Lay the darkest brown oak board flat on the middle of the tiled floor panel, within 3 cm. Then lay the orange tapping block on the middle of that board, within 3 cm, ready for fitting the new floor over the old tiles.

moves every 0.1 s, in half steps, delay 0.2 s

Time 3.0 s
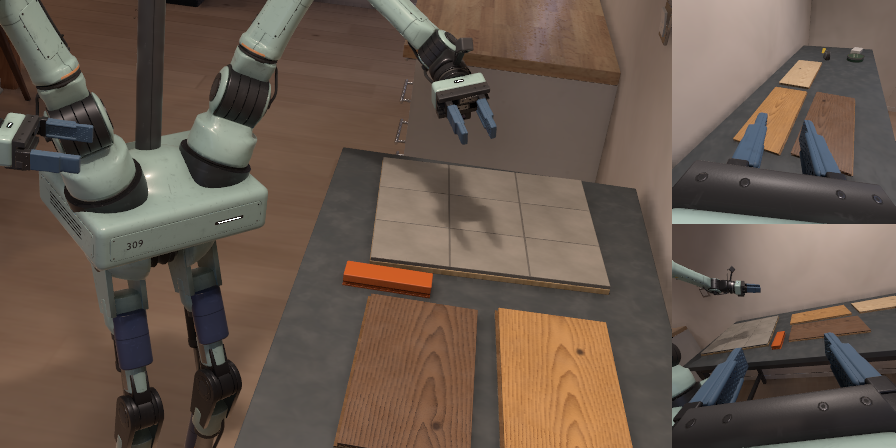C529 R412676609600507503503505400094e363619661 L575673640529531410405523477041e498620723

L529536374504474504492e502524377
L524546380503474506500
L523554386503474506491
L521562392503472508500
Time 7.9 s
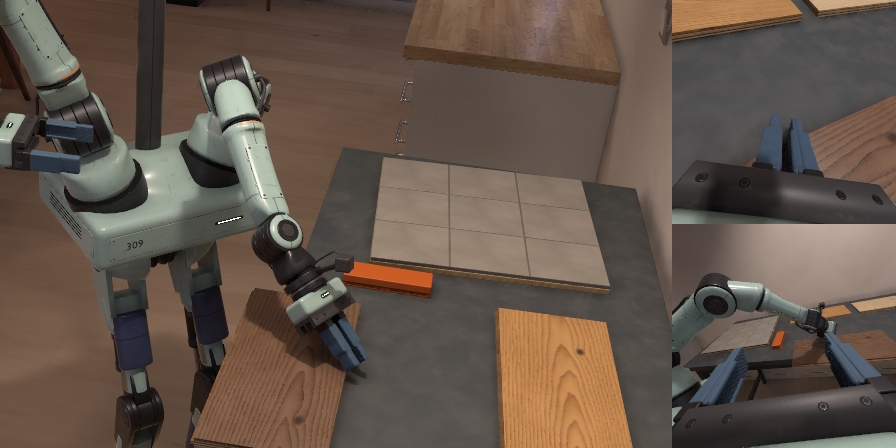C529 R412675609600507503503505400094e363619661 L525734564561563452435505424009e464658651

L442480517524510467513
L433492520526510465500
L433494524526510463518
L433494526526512465500
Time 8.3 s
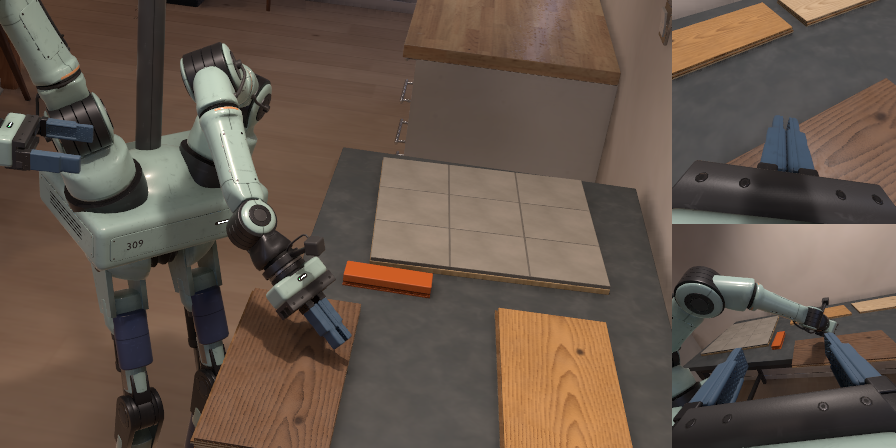C529 R412675609600507503503505400094e363619661 L517729566568558456434524429017e456656652

L433496526524512465507
L431496526524512465500
L429496526526510465506
L429496522526510465500
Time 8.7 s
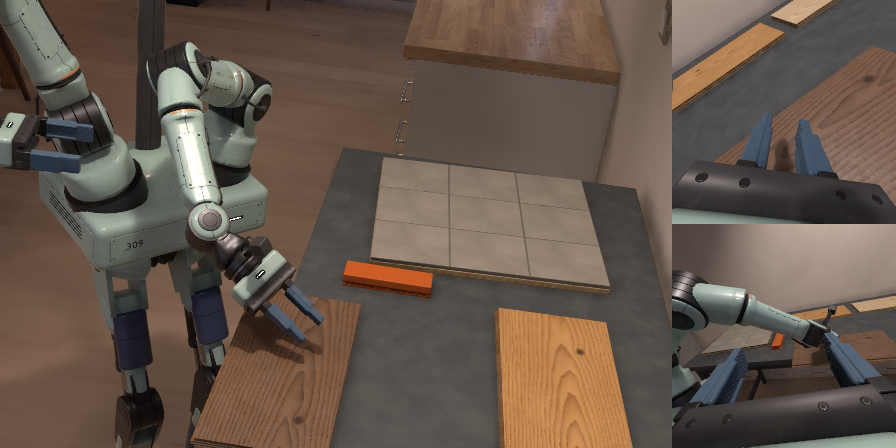C529 R412675609600507503503505400094e363619661 L503728572578547459438552442030e438658655

L427498518526512465507
L427500518526512465500
L425498518526512465507e439530519
L425498520524510465500
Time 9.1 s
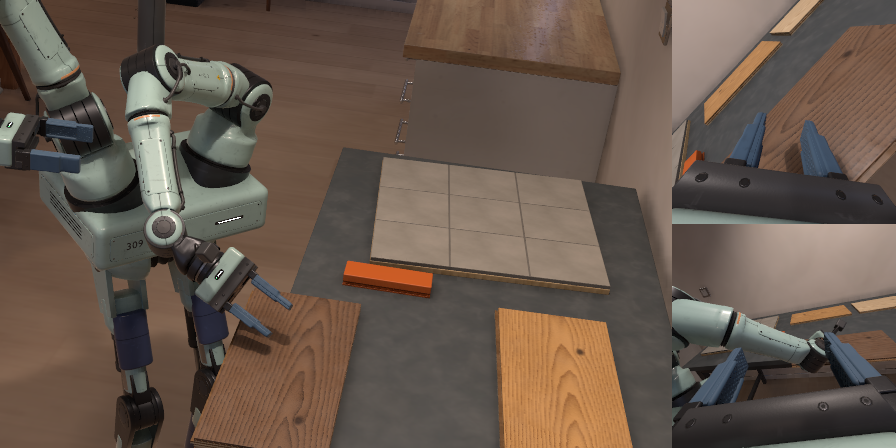C529 R412675609600507503503505400094e363619661 L490727576584535459448574456043e427662658

L429498520524510467500
L452498513517506476500e477512511
L477498505e504494498
L494500501502502496506e521488490
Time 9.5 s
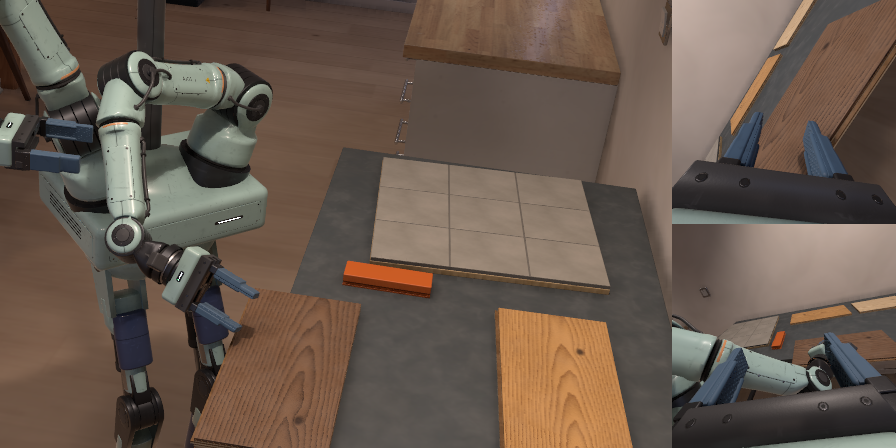C529 R412675609600507503503505400094e363619661 L478727579588523458463588470050e419666662

L485506504507504489500e507500495
L469516510517508478500e484522502
L458528511524510469500e470546503
L463540508526512465500e474556497
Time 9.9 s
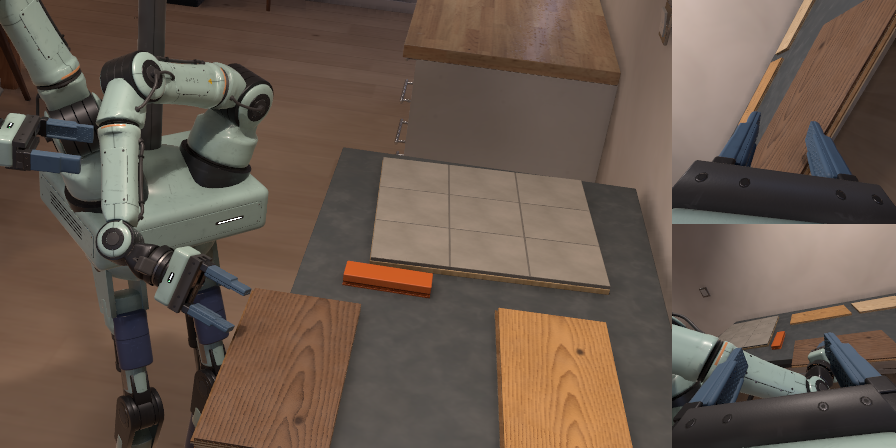C529 R412676609600507503503505400094e363619661 L476728580588520458467591474056e421665661

L475554505526512465500e491560487
L483560506524512465500e506558479
L489556505522510470500e517550476
L494544503517508478500e519538478
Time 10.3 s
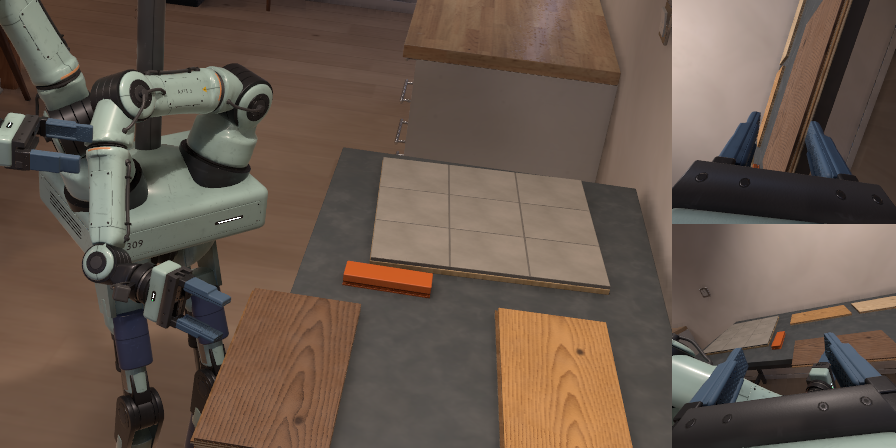C529 R412675609600507503503505400094e363619661 L470735582588508453487599491056e417674660

L498526500510504487500e514522487
hold
hold
hold
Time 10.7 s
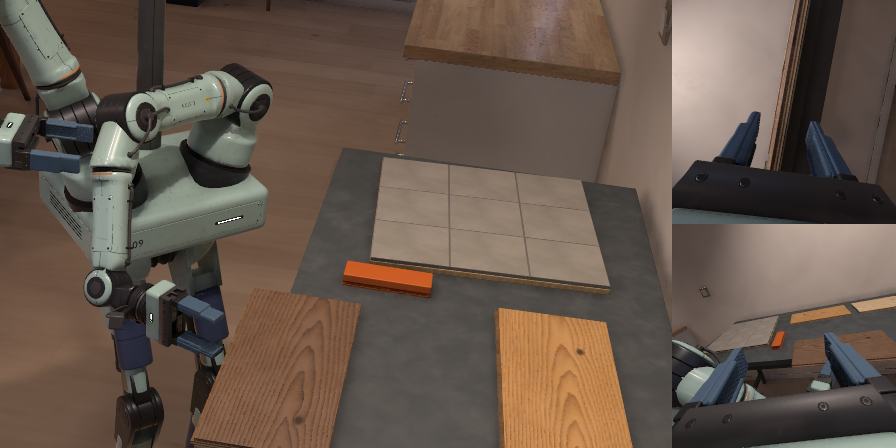C529 R412675609600507503503505400094e363619661 L469742582587500450500600500056e419682656

hold
L509502493
L522502484
L541504475
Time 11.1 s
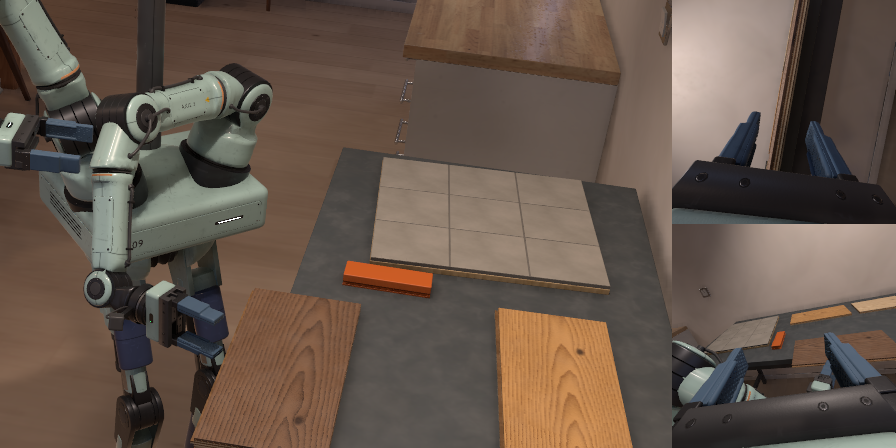C529 R412675609600507503503505400094e363619661 L469742582587500450500600500056e420682656

L556506466
L565506461
L565506459
L554502468
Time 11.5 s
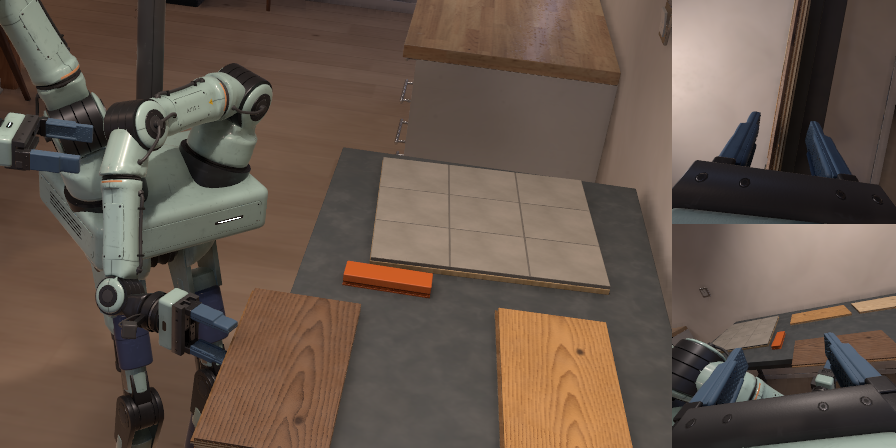C529 R412675609600507503503505400094e363619661 L478743576587500450500600500056e425685652

L541498479
L521498488
hold
hold
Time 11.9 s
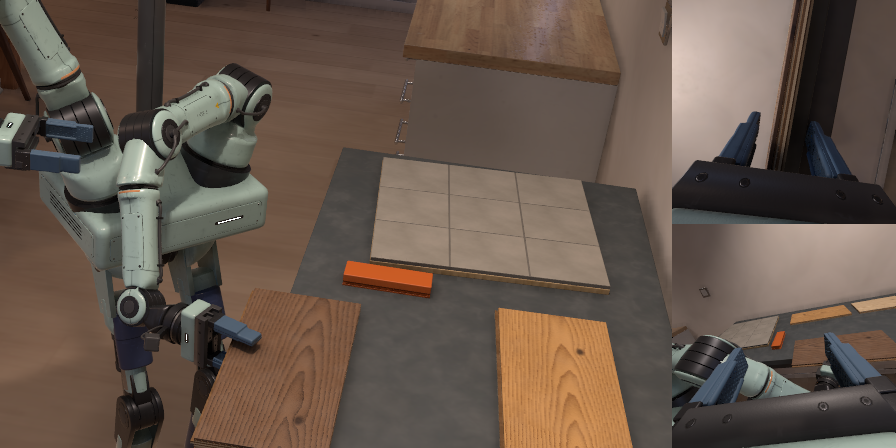C529 R412675609600507503503505400094e363619661 L486743572587500450500600500056e430686650

L500500500500500500460
L500500500500500500460
L500500500500500500460
L500504500502500502477
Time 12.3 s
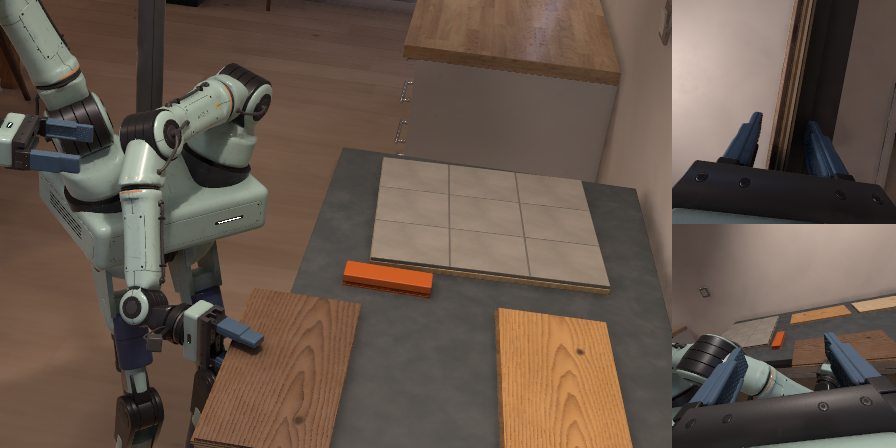C529 R412675609600507503503505400094e363619661 L486743571587500450500600500036e431686649

L500506502
L500494502
L502480502500500500500
L502452504
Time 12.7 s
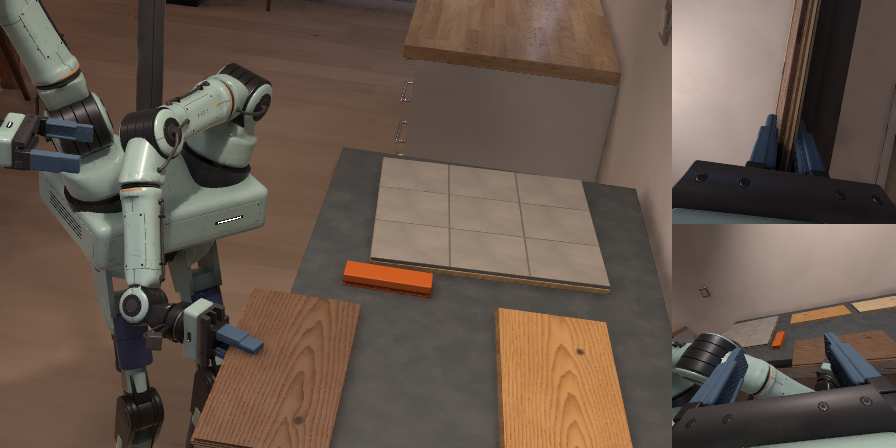C529 R412676609600507503503505400094e363619661 L486742571587500450500600500019e431686649

L502426504e490440515
L500424502
L502442500
L500466500
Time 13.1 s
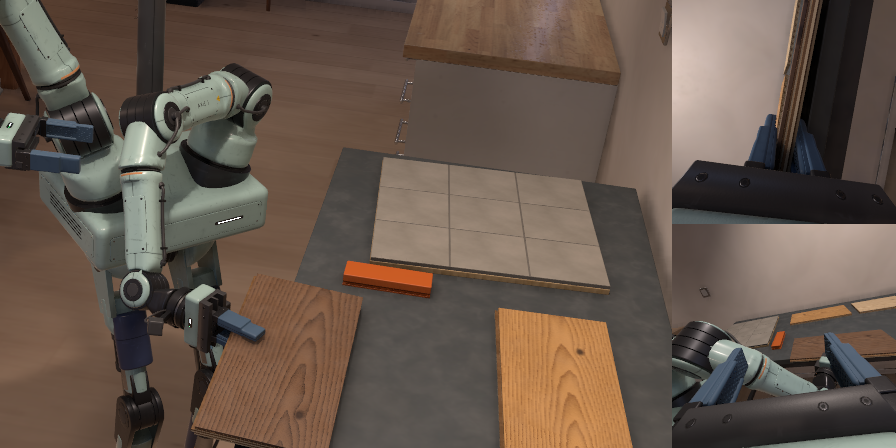C529 R412675609600507503503505400094e363619661 L487734572586503450498600502021e430679651

L502482500
hold
L500494500497500494500
hold
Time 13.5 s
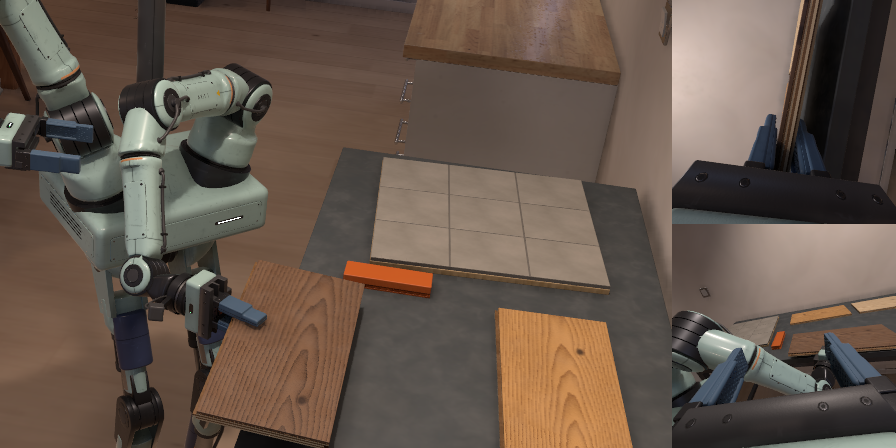C529 R412675609600507503503505400094e363619661 L487729572587502450498600501021e430673652

hold
hold
hold
L521494512496494498500
L543490527494488497500
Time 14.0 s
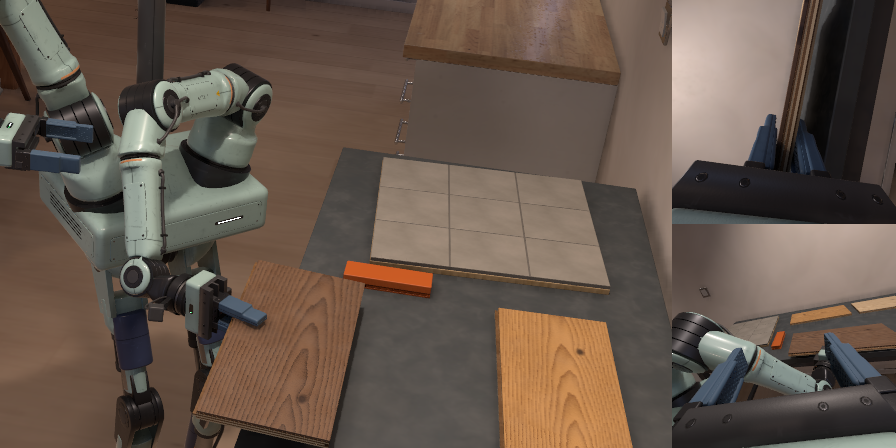C529 R412675609600507503503505400094e363619661 L487729571587501450499600501021e430674652

L577484549494478499500
L595480563494472501500
L607476571494468501500e541470495
L607476569492466501500e543472495
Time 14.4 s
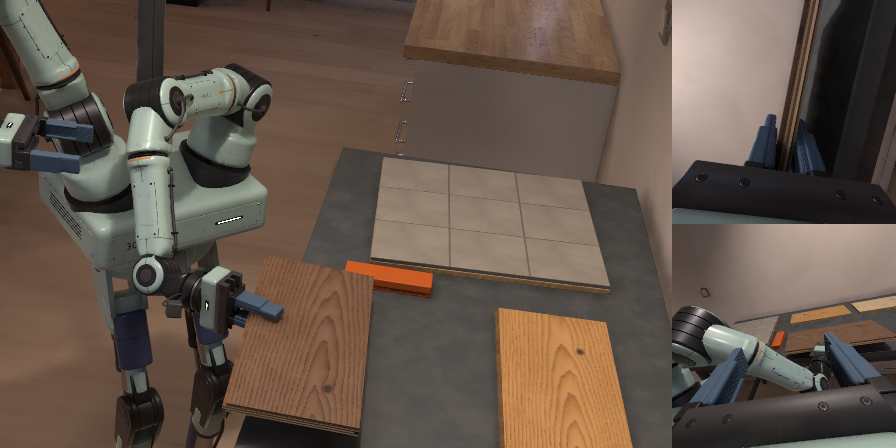C529 R412675609600507503503505400094e363619661 L498727578592502460497600498021e434671651

L607472567492466501500e547474495
L611470567494466503500e553472496
L609470567494466503500e557474498
L603470566494468501500e557478498
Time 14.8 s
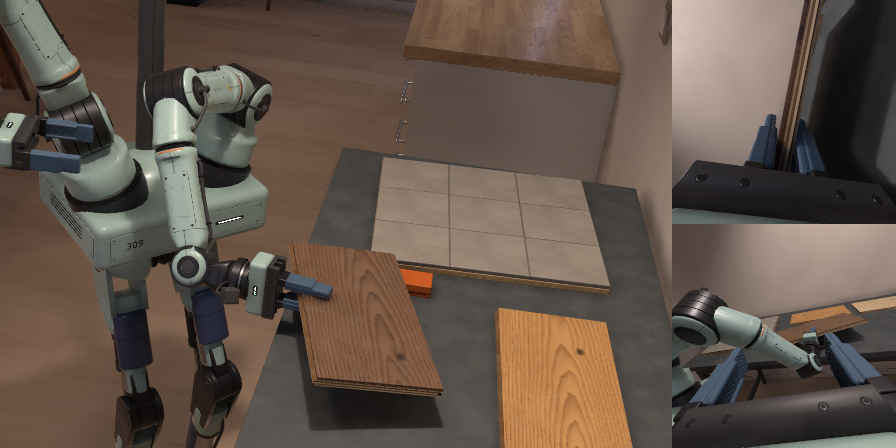C529 R412675609600507503503505400094e363619661 L515723589597504478495600494021e441667650

L601470570494466501500e558480501
L602472574494466501500e560480503
L601478582494466501500e560482503
L595482585494466501500e560484505
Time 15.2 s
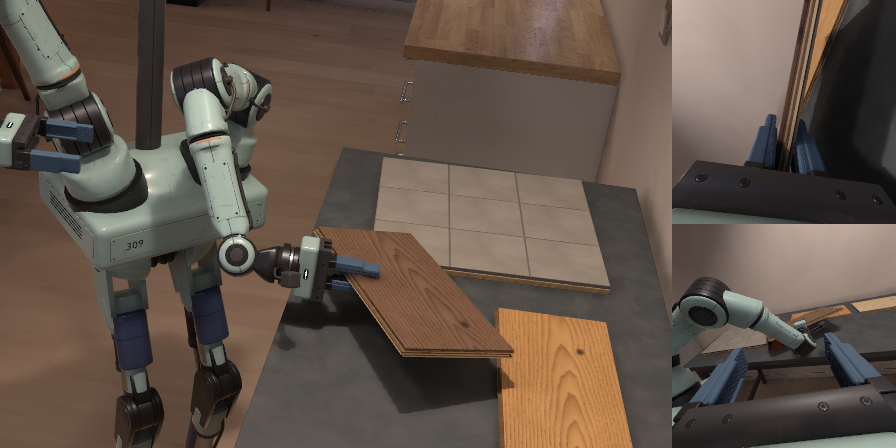C529 R412675609600507503503505400094e363619661 L535719601600508499492599490021e452662650

L586484588496466502500e558486507
L582484592496466502500e557486511
L580482596496466502500e557486513
L575482599496464502500e559486515
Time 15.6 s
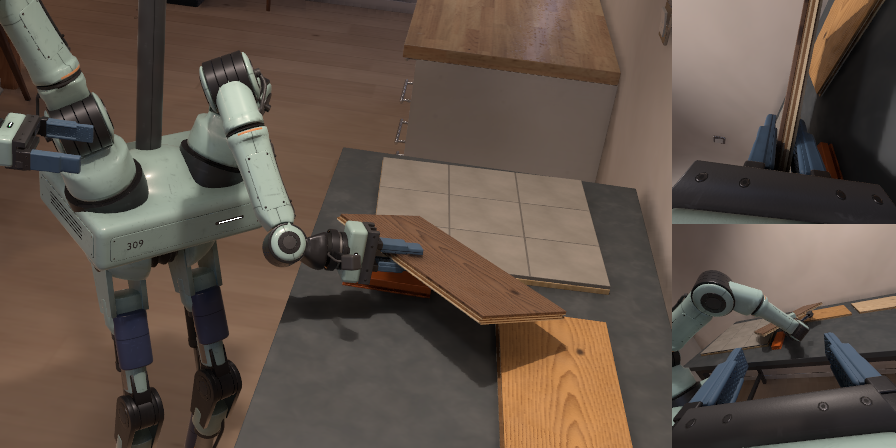C529 R412675609600507503503505400094e363619661 L552716616597513520490598484021e464658650

L571482603494464503500e558488517
L565486602494464503500e556490517
L556492607496464504500e554492518
L549496612496462504500e556494519
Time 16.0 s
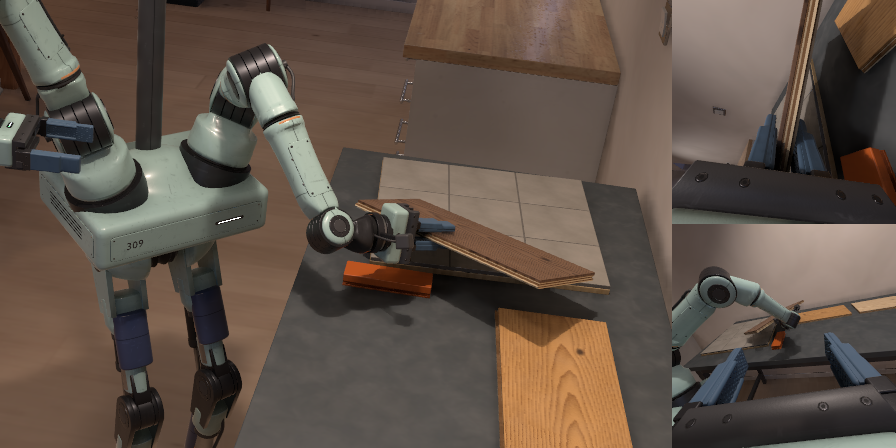C529 R412676609600507503503505400094e363619661 L568714636588519543490597477021e478654654

L547500616498462504500e556496521
L547500620498462504500e560498523
L547500620498462504500e562500525
L544500622496462504500e563502529
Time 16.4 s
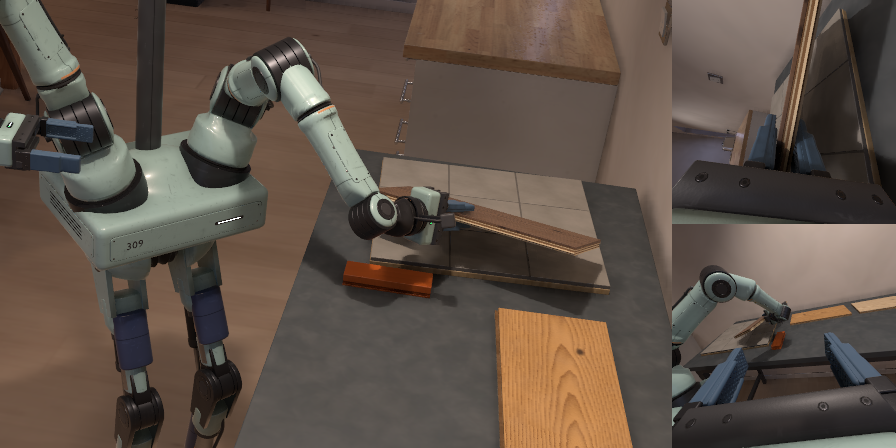C529 R412675609600507503503505400094e363619661 L576714654577524560491596473021e486653657

L544502622496462504500e563506531
L543504620498464504500e563510531
L536508605500468502500e557516527
L527518584502476502500e548522518
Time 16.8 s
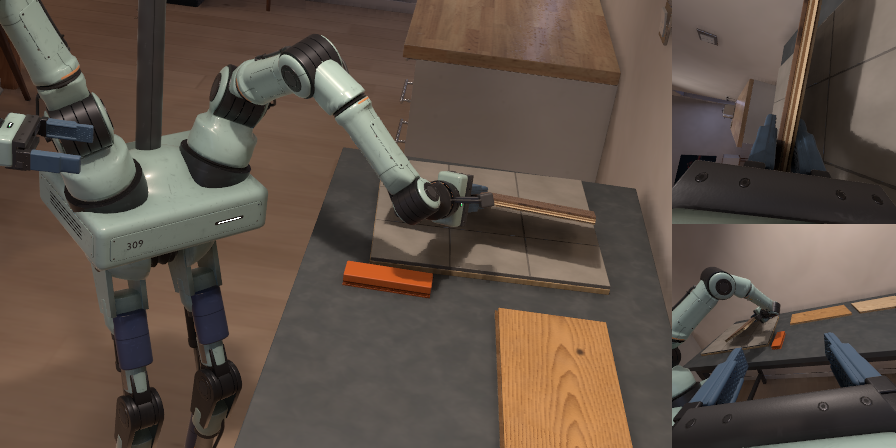C529 R412676609600507503503505400094e363619661 L586715679556530577495594466021e501653664

L514534550502484500500e534530504
L505544525e521534494
L499542508e511532489
R498500500 L498532502e505526489
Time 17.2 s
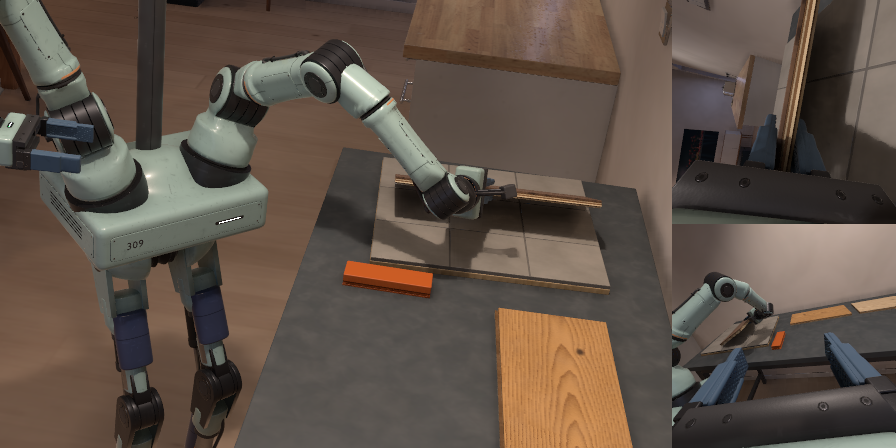C529 R412675609600507503503505400094e363619661 L590721690546532583497594465021e508657666

L498518502e503516492
Le500508496
hold
hold
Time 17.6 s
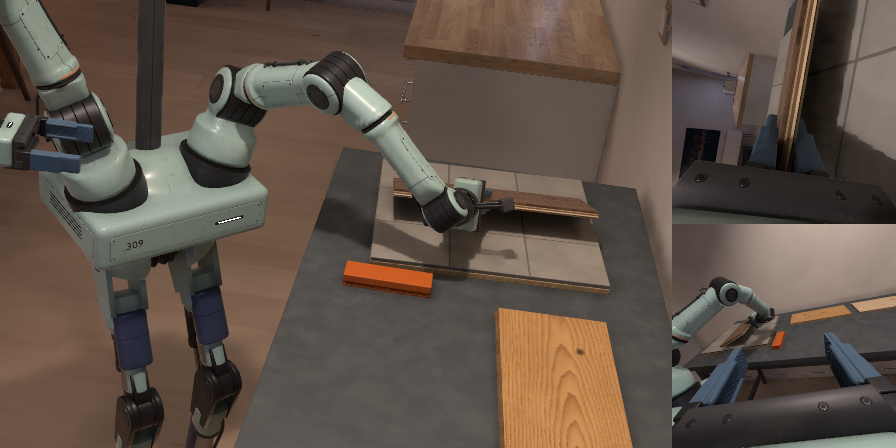C529 R412675609600507503503505400094e363619661 L590725690546530583497594467019e509661665

hold
L500502502496498502540
L500502500496498502540
L500502500498498502540
L500498498498500500536
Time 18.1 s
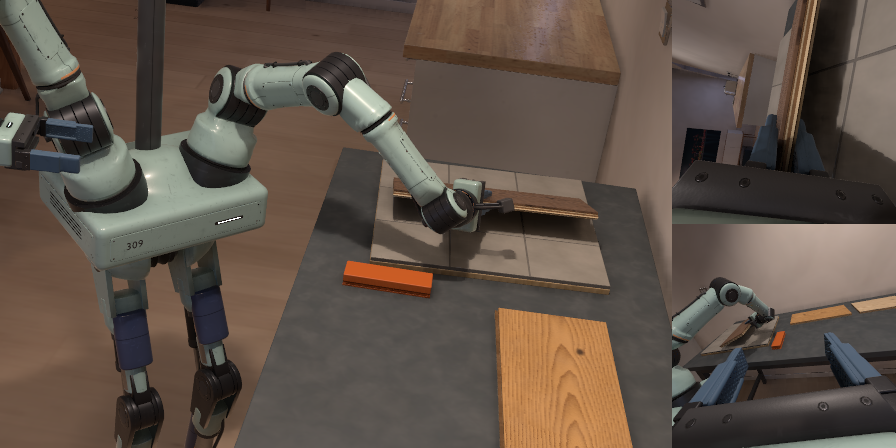C529 R412675609600507503503505400094e363619661 L589726691546531583497594467028e509661665

hold
L500504498
hold
L500506496492500501500
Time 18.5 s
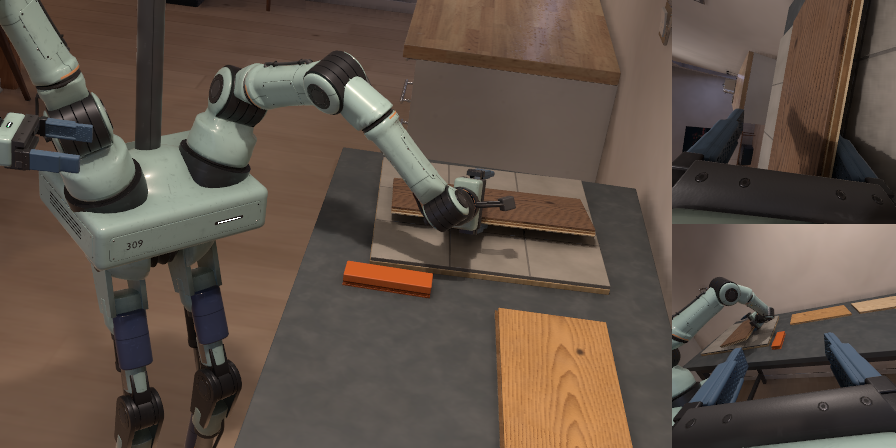C529 R412675609600507503503505400094e363619661 L589725691545531584497594466093e509660666

L500506496484500502500
L500508496473502503500
L501510492463502504500e497452528
L499512488457502503500
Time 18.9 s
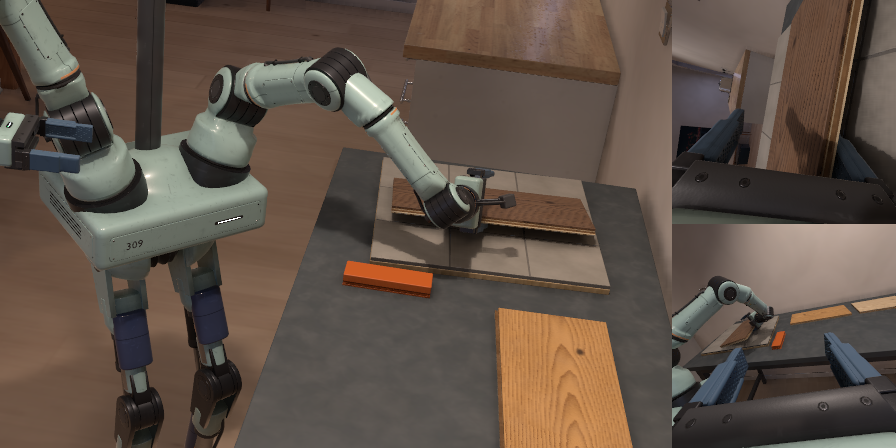C529 R412675609600507503503505400094e363619661 L590725691545535582497593462093e510659666

L500512482455500503500
L497512470457500503500
L497512457459500503500
L496512445463502504500
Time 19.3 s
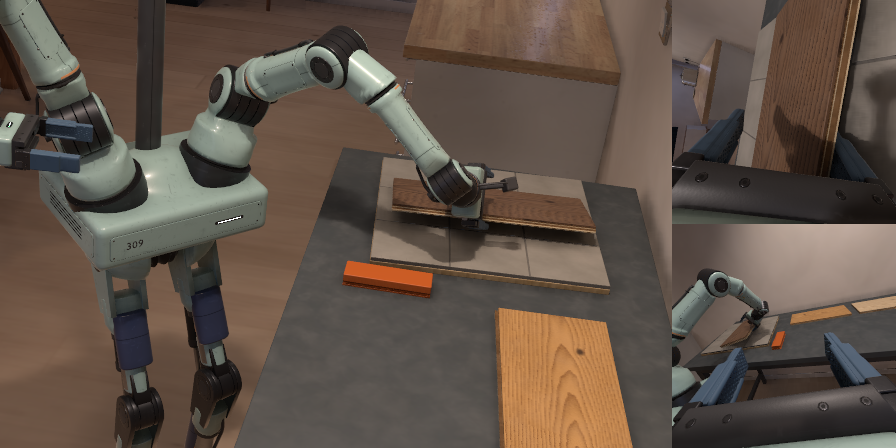C529 R412675609600507503503505400094e363619661 L590727691544553572495582443093e510651672

L495510439470502503500
L494506447
L493500453490502501500
L495500473
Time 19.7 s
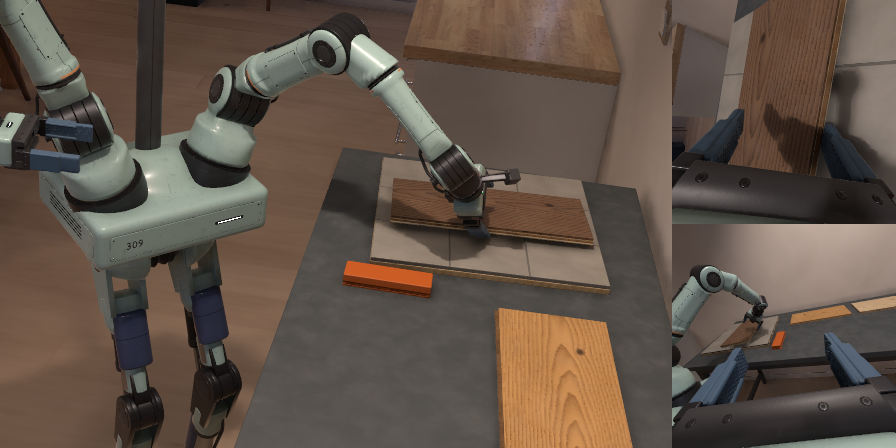C529 R412675609600507503503505400094e363619661 L589728683543567560493569428093e510646677

hold
L500500498
hold
hold
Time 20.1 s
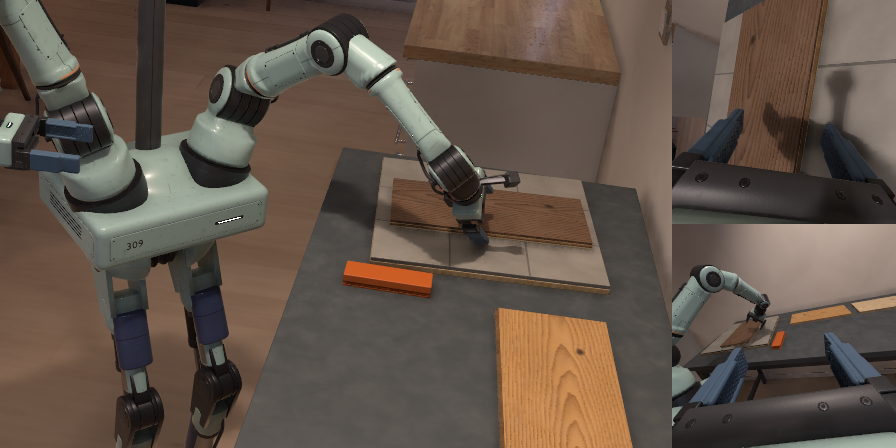C529 R412675609600507503503505400094e363619661 L588728678543569558493567426094e510646676

L487486490
L472474477498500500497
L457462457492502497500
L446462443485504492494
L443474433475506487500
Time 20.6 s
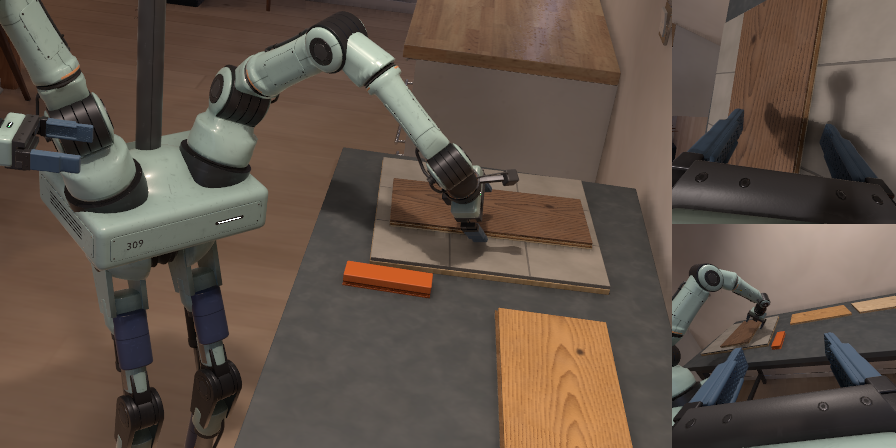C529 R412675609600507503503505400094e363619661 L586725676543569557493566425091e507643677

L446488429468508484500e447456510
L444502429464508484500
L438508428461510485500
L432512428459510489500
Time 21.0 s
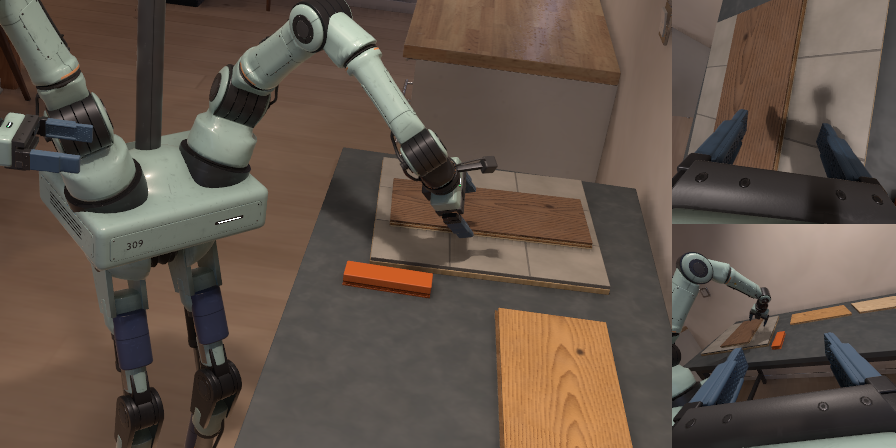C529 R412675609600507503503505400094e363619661 L575721664551574544494554416085e497635679

L426512425459510491500
L420514428458510495500
L415514430458510497500
L411518431458508499500e445478504
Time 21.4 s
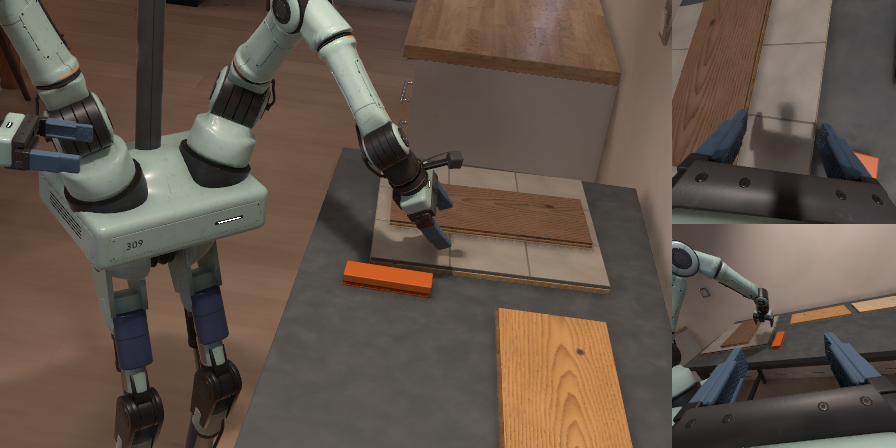C529 R412675609600507503503505400094e363619661 L565723653558578524492534406085e491630681

L411524429462508500500
L423528439470506499500
L441530451478504497500
L465520472488502499500
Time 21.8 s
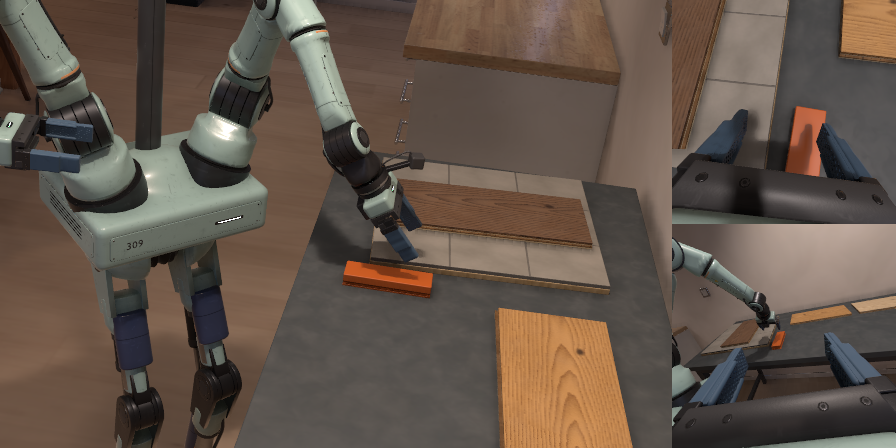C529 R412675609600507503503505400094e363619661 L547727639560580497486507401085e478626681

hold
hold
hold
hold
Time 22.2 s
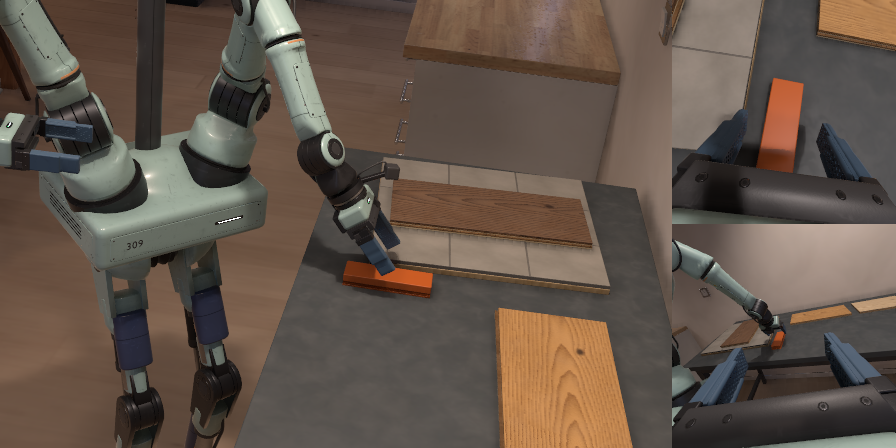C529 R412675609600507503503505400094e363619661 L541730634560579491485500401085e474627678

L502512500
L506524499
L510540499
L510550497
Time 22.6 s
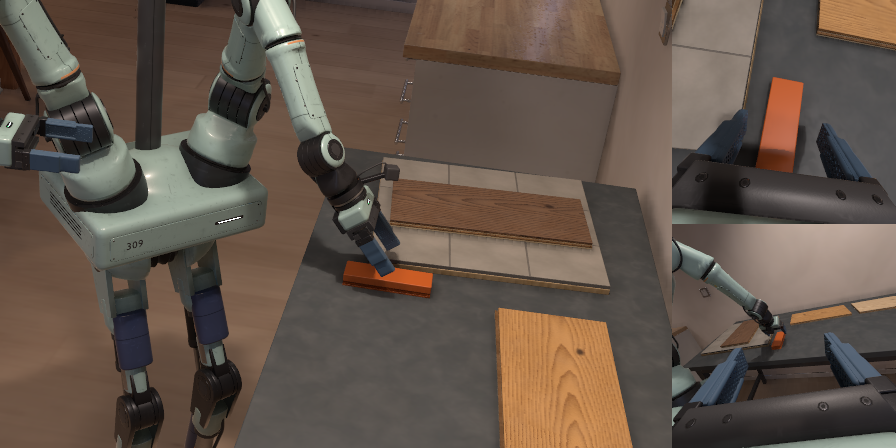C529 R412675609600507503503505400094e363619661 L541732634560579491485500401085e473629676

L508548497
L506538499
L504520498
hold
